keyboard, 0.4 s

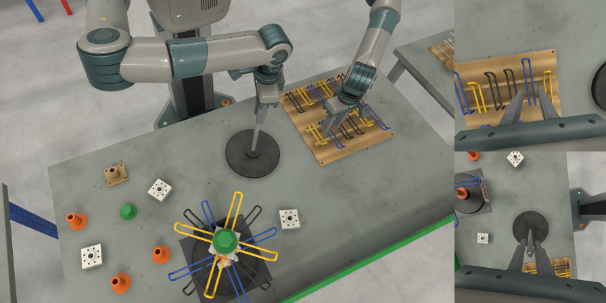R 102 707 503, 0 100 0, -8 0 100, 24. L 389 893 587, 0 100 0, -92 0 -40, 38. Base. Camera 944, 1 88 47, 100 -1 0

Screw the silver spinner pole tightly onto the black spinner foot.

R> d1 s1 q48
